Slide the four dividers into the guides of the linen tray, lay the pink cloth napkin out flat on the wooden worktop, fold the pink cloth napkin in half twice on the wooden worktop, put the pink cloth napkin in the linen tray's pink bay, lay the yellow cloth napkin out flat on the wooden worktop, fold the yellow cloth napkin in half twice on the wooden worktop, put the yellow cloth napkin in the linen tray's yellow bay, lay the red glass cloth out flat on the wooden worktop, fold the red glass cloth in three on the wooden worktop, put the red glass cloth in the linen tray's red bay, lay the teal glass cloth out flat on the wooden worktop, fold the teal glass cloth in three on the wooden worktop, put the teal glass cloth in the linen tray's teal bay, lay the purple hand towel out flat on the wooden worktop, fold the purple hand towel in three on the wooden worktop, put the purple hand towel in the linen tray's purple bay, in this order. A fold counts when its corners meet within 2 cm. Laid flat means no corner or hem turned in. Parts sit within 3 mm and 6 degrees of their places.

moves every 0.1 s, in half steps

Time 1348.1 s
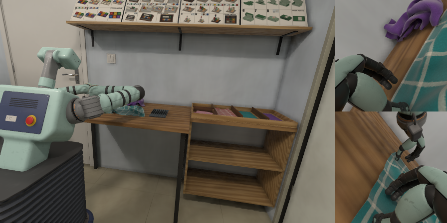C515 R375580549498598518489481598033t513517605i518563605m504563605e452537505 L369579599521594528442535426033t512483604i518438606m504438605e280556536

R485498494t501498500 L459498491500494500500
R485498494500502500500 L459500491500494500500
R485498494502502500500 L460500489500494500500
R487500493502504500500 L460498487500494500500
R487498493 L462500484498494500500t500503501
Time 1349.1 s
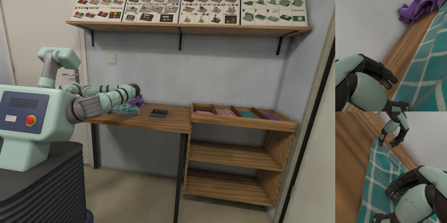C515 R368580546499598521495479598034t513516604i518563605m504563605e444535510 L347579592518594530452535420032t513483605i518438606m504438605e260556530

R487498492 L463500480500494500500
R489498489502502500500 L463498478498494500500t499505500
R491500489502504500500 L465498476498494500500
R488500487 L467500476500494502500
R488498487502502500500 L469500474500494502500
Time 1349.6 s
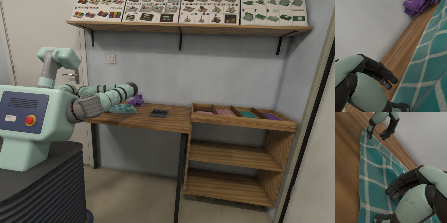C515 R364580543499598522498478598033t512517604i518563605m504563605e440534512 L337579586516594531456535417034t513484605i518438606m504438605e251555525

R490498487502504500500 L471498473500494500500
R490498487502504500500 L470498471
R490498487502502500500 L470500469500496500500
R490500487502502500500t501497501 L470500469498494500500t499503500
R490500485502502500500 L472498469498494500500
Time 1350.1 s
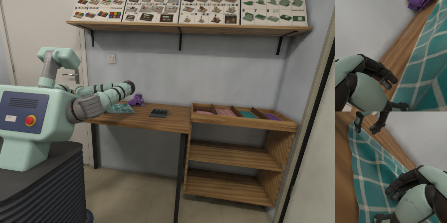C515 R362580541500597524500476597033t512517604i518563605m504563605e435532514 L328579578514594532461535415034t513484604i518438606m504438605e242553519

R492498487502504500500 L472498471500494500500
R492498487 L473500473500494500500
R492500487502502500500 L477500475500494500500t500502500
R493500489 L481498478
Rt501496500 L486498486
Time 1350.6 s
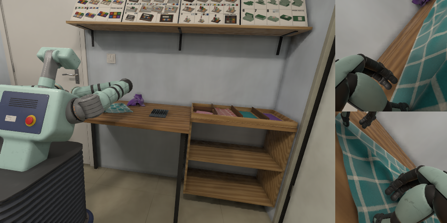C515 R360580538501597525502475597033t513517605i518563605m504563605e431529514 L322579572513594532465535413034t513484604i518438606m504438605e236550513

R500500496
hold
Rt501496501
Lt499502501
hold
R502500500 L502498500
R502500502 L504498502 B498501500
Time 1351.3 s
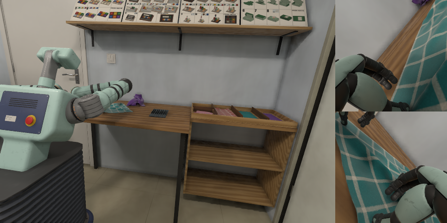C515 R359580537501597525502475597034t513516605i518563605m504563605e431529514 L320579571513594532465535413034t513484605i518438606m504438605e235549512

R504500503t501496500 L504500503500498500500 B497502500
R504500503 L504500503 B497502500
R507500507t500496500 L507498507 B496502500
R509500509 L507498509 B495502500
R509500507 L509500509t500502500 B495503500
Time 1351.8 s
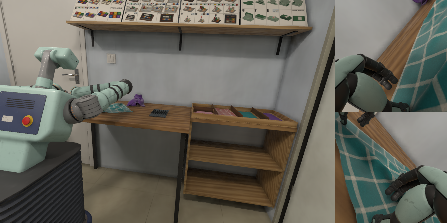C515 R359580537501597525502475597035t514515605i518563605m504563605e431530512 L320579571513594532466534412034t512484605i518438606m504438605e236550512

R509500509 L509500509 B494504500
R510500513 L509500511 B493504500
R510500513t499498500 L512498513 B492504500
R512500513 L514498514t499502500 B492504500
R514500514 L514498514 B491505500
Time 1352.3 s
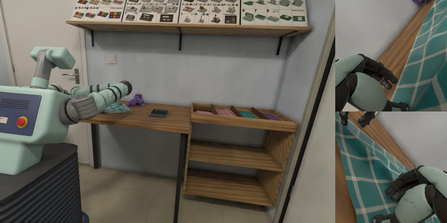C515 R359580537501597525502475597035t513515604i518563605m504563605e432532508 L320579571513594532466534412034t513484605i518438606m504438605e236552511

R516500516 L514498516 B490505500
R514500516t500499500 L514500516 B490505500
R516500518 L516498518 B490506500
R517500520 L516498518 B489506500
R517500522 L517498520t500501499 B488506500
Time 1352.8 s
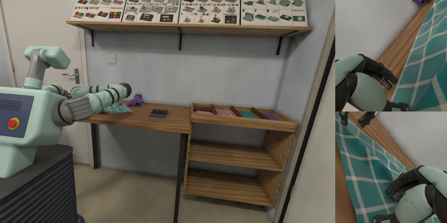C515 R359580537501597524502475597035t513515604i518563605m504563605e433534501 L320579571513594532466534412033t512484604i518438606m504438605e237554510

R519500522t500499501 L517498520 B487507500
R519500522 L519498522t500501500 B487507500
R519500522 L517498522 B487507500
R521500524 L519498522 B487508500
R521500526 L519498524 B486508499
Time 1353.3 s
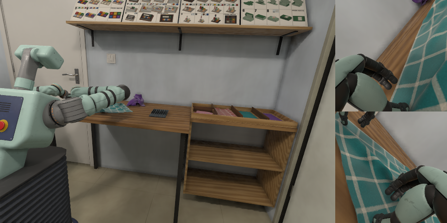C515 R359580537501597524502476597034t513516605i518563605m504563605e432536492 L320579571513594532466534412034t512484604i518438606m504438605e238556508

R519500526 L519498524 B486507499
R521500524 L521498524 B486508500
R523500527t500498500 L521498526 B485508500
R521500528 L517498524 B485508500
R521500526 L519498524t501501501 B485508500
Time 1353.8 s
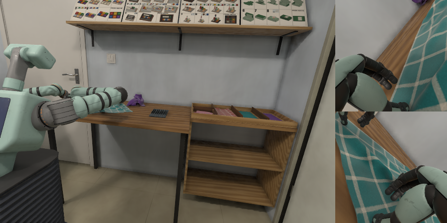C515 R359580537501597524503476597034t513516605i518563605m504563605e430538483 L320579571513594532466534413033t513484604i518438606m504438605e240557504

R521500526 L521498526 B485508500
R521500526 L521498524 B485508500
R521500528t500498500 L521498524t500501500 B485508500
R521500528 L519498526 B485508500
R521500526 L519498526 B485508500
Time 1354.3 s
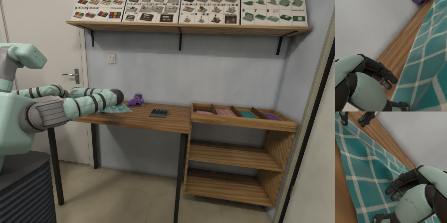C515 R359580537501597524502476597033t512517604i518563605m504563605e427540474 L320579571513594532466534413033t513484605i518438606m504438605e242558500

R521500526 L519498524 B485508500
R521500526t500497500 L519498524 B486508500
R521500526 L519498524e533496510 B486508500
R521500526 L519498524 B486508500
R519500524 L517498522 B486507500
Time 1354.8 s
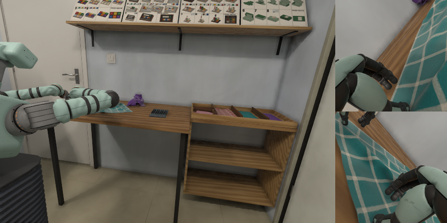C515 R359580537501597524503476597034t512516604i518563605m504563605e423541466 L320579571513594532466534413033t513484605i518438606m504438605e244557495

R519498524 L517498522 B486507500
R519498522 L517498520 B487507500
R517498522t501497500 L517498520 B488507500
R517500522 L517498520t499502500 B488507500
R517500520 L514498518 B488506500
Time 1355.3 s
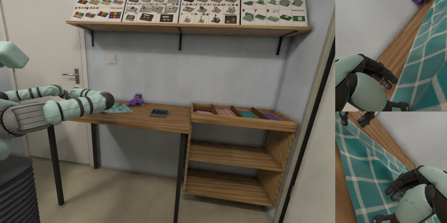C515 R359580537501597525503475597035t512515604i518563605m504563605e419542459 L320579571513594532466534413033t513483604i518438606m504438605e248556491

R516500518t501498501 L512498517 B488506500
R514498516t501498501 L514498516 B489506500
R512498517 L512498515 B490506499
R512500517 L512498515 B491505500
R512500515 L510498513t500503500 B491504500
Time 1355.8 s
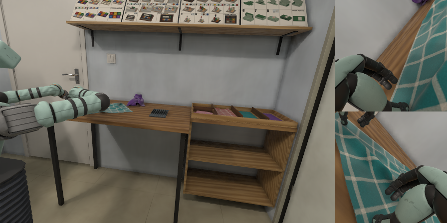C515 R359580537501597525503475597035t513515605i518563605m504563605e415543454 L320579570513594532466534413033t512483604i518438606m504438605e251555486

R512500513t500499500 L510498513 B492504500
R512500513 L509498511 B493504500
R510500513 L509498509 B493504500
R507500509e496500502 L507498507 B494504500
R507500507 L505498505 B495503500
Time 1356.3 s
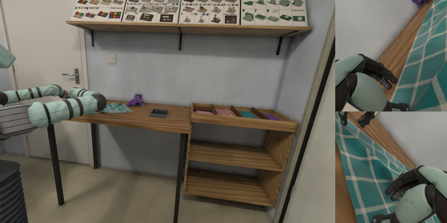C515 R359580537501597525503475597034t513516604i518563605m504563605e412543450 L320579570513594532466534413034t513485604i518438606m504438605e255554482

R507500507 L505498505t500501501 B495502500
R505500505 L504498503 B496502500
R504500503t500499500 L504498502 B497502500
R502500504 L502500502
Rt500499501 B499501500
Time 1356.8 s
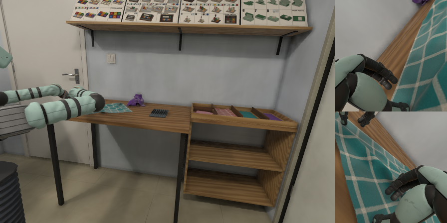C515 R359580537501597525503475597034t513516604i518563605m504563605e410543449 L320579570513594532466535413034t513484605i518438606m504438605e257553480

L500500498
R500500500
Lt500501500
hold
Lt500501499
hold
Rt501500499
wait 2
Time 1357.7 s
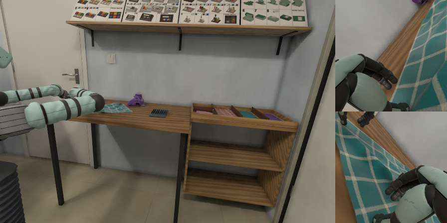C515 R359580537501597525503475597034t513516604i518563605m504563605e410543449 L320579570513594532466535413034t513484604i518438606m504438605e257554480

Lt500500501
R500498498 L498498496
R497498494 L493498489
R497498492 L487500479500498500500
R497498488502502500500t500499501 L485498474500496500500
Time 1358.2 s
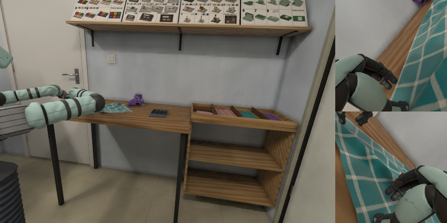C515 R359580536501597525503475597033t513517604i518563605m504563605e410543448 L318579568512594532467535412032t513482605i518438606m504438605e253554481

R494498487502504500500t500498501 L482498468500494500500
R494498485502504500500 L480500464500494500500
R494498485502504500500t500497501 L478500464500494500500
R494500485502504500500 L478500464500494500500t499503500
R496500484502504500500t500496500 L480500464500494502500
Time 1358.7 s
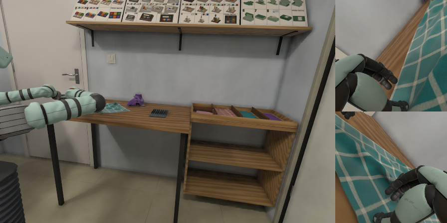C515 R357580532502596527507473596032t513518605i518563605m504563605e411543448 L313579559510593534472535411031t513482604i518438606m504438605e242557480

R496500484502502500500 L482500464498494502500t499504500
R496500484502502500500 L483500462498494500500t499504500
R494500483502504500500 L485500461t499505500
R496500482t499495500 L485500461498496500500
R496498482504502500500 L485500461498494500500
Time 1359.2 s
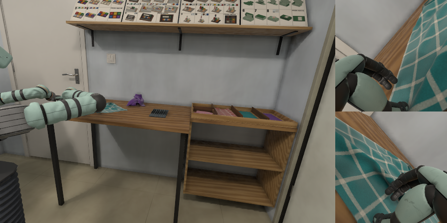C515 R356580528503596529509471595033t513517604i518563605m504563605e413543447 L308579549508594534476535409032t512483604i518438606m504438605e234559478

R496498484 L485500461500494500500t500505500
R498500484502502500500t500496501 L487500461500494500500t500505501
R498500482502504500500 L489500461498494500500
R498500484 L489500461498496500500
R498500486502502500500 L491500461500496500500t500505501
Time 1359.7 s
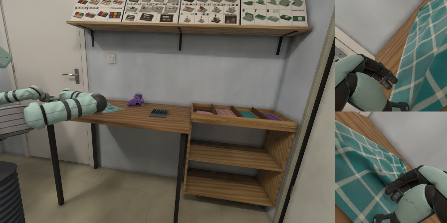C515 R356579524504595531511469594034t512516605i518563605m504563605e414543446 L305579538507594534481535408032t513483604i518438606m504438605e228560477

R498500486502502500500 L491500461500494502500
R498500486502502500500 L493500461498494502500t500506500
R500500486502504498500 L495500462498496500500
R500500486502504500500 L496500464500496500500
R501500488502502500500 L494500466500496500500
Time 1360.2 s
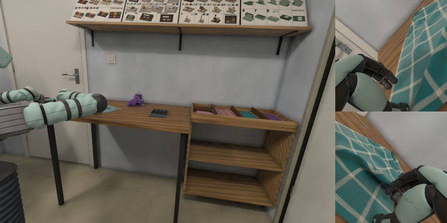C515 R356579521505594533514467593034t513516605i518563605m504563605e415543445 L303579528505594535485535408034t513484604i518438606m504438605e225562476

R501500490 L495500472
L498500484
Rt500496500 Lt500504501
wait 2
R500498498
L500498500
R500496500
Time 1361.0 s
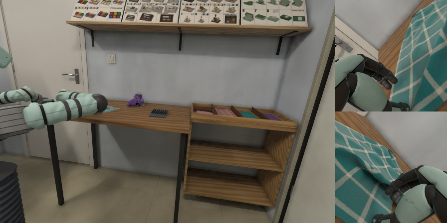C515 R356579520505594533514466593034t513516604i518563605m504563605e415543444 L303579526505594534486535407034t513484605i518438606m504438605e224562475

R500494498 L500496498
R498492498 L502492498
R498490498 L502490498t499503500
Rt500502500 L500492498t500499500
Rt500503500 Lt500497499
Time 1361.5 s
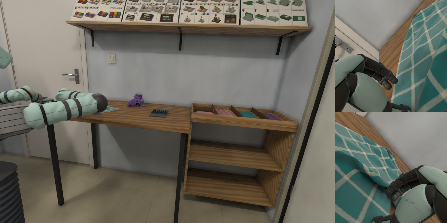C515 R356578520505594533514466593037t513513605i518563605m504563605e415542444 L303578526505594535486535407037t512488605i518438606m504438605e225561476

Lt500496499
Rt500502500
Lt500499500
hold
L502498498
R500498498 L502498500
hold
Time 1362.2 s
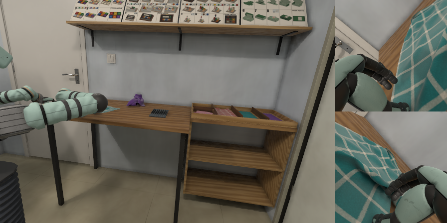C515 R356578520505594533514466593034t513516605i518563605m504563605e415542444 L303578526505594535486535407033t513484604i518438606m504438605e225561476

hold
L500498498500498500500
hold
R501494494502500500500t500499500i500501500m500501500 L497494494502502500500t500501500i500499500m500498500
R504490483506500499500 L490490487504504500500
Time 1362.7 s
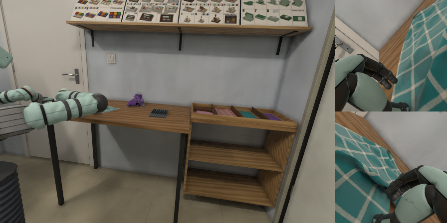C515 R356578519505594534514465593035t513516605i518563605m504563605e415542444 L303578525505593535486536408034t513484604i518437606m504437605e225561476

R505488471510500499500t500496500i500504500m500504500 L483486480508506499500t500504500i500496500m500496500
R506486465512500499500 L479484474510508497500
R506486465514500496500t500495500i500505500m500505500 L477486473512510497500t500505500i500495500m500496500
R506488465514502496500t500496500m500504500 L475490475514510498500t500504500i500496500m500496500
R504498467516502498500t500496500i500504500m500504500 L477498479516506496500t500504500i500496500m500496500
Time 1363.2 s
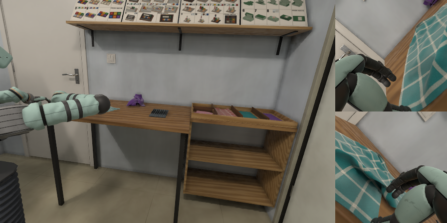C515 R358575512507589544513455588045t513511605i518568605m504568605e420542440 L297575520510589544480545413044t512489604i518432606m503432605e215561471

R501510472522500497500t500495500i500504500m500504500 L484510482522504495500t500505500i500495500m500495500
R499520476526500495500i500504500m500504500 L488520483526502495500
R498526480528500495500t500494500i500505500m500505500e500536500 L490526485525500493500t500506500i500495499m500495500e480534480
R496526484524500497500m500504500 L495528489523500493500
R495526489518500498500i500503500m500503500 L497526492520500496500i500497500m500497500
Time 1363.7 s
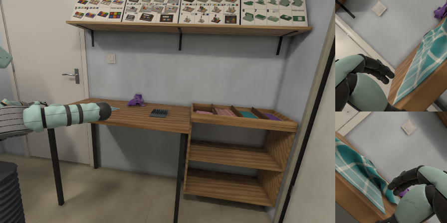C515 R358581506510576565511435575059t513503605i518575605m503575605e422551438 L294581516516576563482565426059t512496604i518425605m503425605e208569466

R497526494514500498500 L499524494514500496500
R500522496512500499500 L500522496510500497500
R500518496508500499500 L500518498508500497500
R500514498506500499500 L500514498508500499500
R500508498504500500500 L500510498
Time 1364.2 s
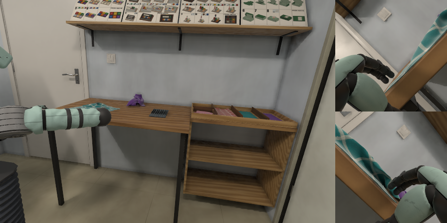C515 R358587506511570571511428569061t513503605i518576605m503576605e421558438 L294587516517570570483572432061t512497604i518424606m503424605e207575463

hold
hold
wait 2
R500498498 L500498498
R500500498
L500498498
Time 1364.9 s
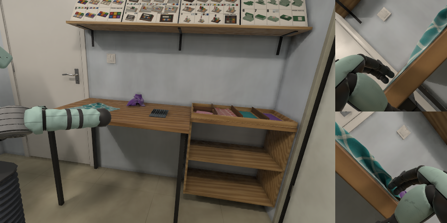C515 R358587506511570571510428569061t513503605i518576605m503576605e421559438 L294587516517570570483572433061t512497604i518424606m503424605e207576462

L500500498
R498500498
hold
R500500498 L500500498
hold
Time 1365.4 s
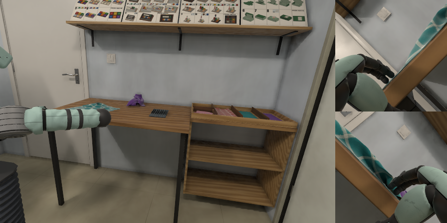C515 R357588506511570571510428569061t513503605i518576605m503576605e421559438 L294588516517570570483572432061t512497604i518424606m503424605e207576462

hold
R500498498 L500498498
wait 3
R499498494 L499498494
R499498490 L499498488
R498498486 L498498484
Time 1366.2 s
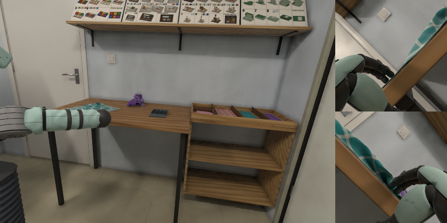C515 R357588505511570571510428569062t513503605i518577605m503577605e421560438 L294588515517570570483572433061t512497604i518423605m503423605e207577462

R498498484 L498498482i499501500
R498500484 L498498482
R498500486 L498498482
R496498486i499499501 L498500482
R496498486 L498498482
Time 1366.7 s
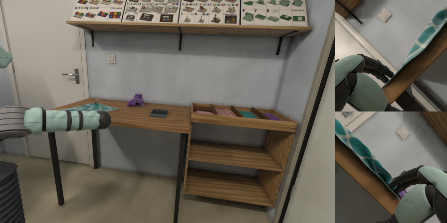C515 R357589501511569571510428569063t513502605i518578605m503578605e421561437 L293589510517570570483572433062t512497604i517422605m503423605e206579460

R499498488m500498500 L498498484i500502500
Li500503500m500501500
Ri500497500
Rm500497500 Li501503500
Lm500502500
hold
Ri500497500 Li500503500
Ri501500500m500499500 L500498500t500497500i500504500m500501500
R500496500t500504500i500498500m500498500 L500496502t501493500i500506500m500502500
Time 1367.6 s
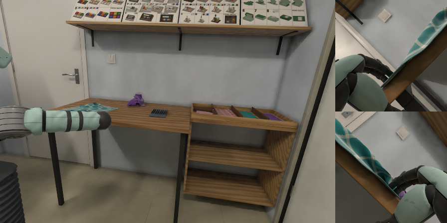C515 R357589500511569571510428569062t513502605i518577605m503577605e422562437 L293588509517569570483572433060t512496604i518423605m503423605e206580460

R500494504502500498500t500501500i500498500 L500494502502500500500t500495500m500505500
R501492506t500504500i500495500m500495500 L500492504m500505500
R500490504t500504500i500495500m500495500 L500492504t500496500i500507500m500505500
R500490504i500495500m500495500 L500492504502500500500t500496500i500507500m500505500
R500490504502500500500t500508500i500492500m500491500 L500490504t500495500m500505500
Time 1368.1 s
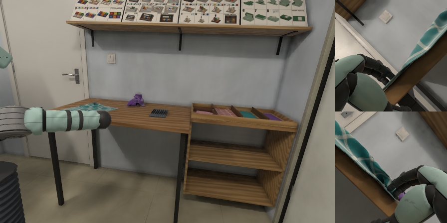C515 R357587502511569572510427568050t513508605i518571605m504571605e421561437 L293587511518568571483573434046t513489604i518431605m503430605e206579460

R500490502t500509500i500495500m500495500 L500490504502500498500t500496500i500505500m500505500
R500490502502500500500t500511500i500492500m500492500 L502490502t500492500i500505500m500509500
R498490502t500505500i500495500 L502490500502500500500t500496500i500505500m500505500
R498490502502500500500t500506500i500491500m500491500 L500490500t500493500i500509500m500508500
R500490502i500495500m500495500 L500490502502500500500t500497500i500509500m500505500
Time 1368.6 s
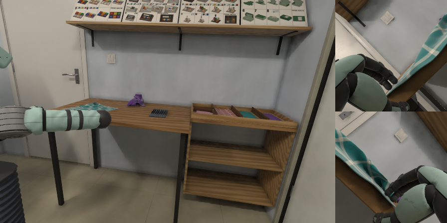C515 R357585503511567573509426567028t513519605i518560606m504559605e421560438 L294585512518567572484574435028t513481604i518440605m504440605e207578461

R500490500502500500500t500504500i500494500m500495500 L500490500t500492500i500510500m500505500
R502490500t500505500i500494500m500495500 L500490500t500496500i500504500m500505500
R502490500t500505500i500494500m500495500 L500490500t500495500i500504500m500505500
R500492498t500505500i500494500m500495500 L502490498t500496500i500504500m500505500
R498492496t500506500i500494500m500495500 L502492498t500496500i500504500m500505500
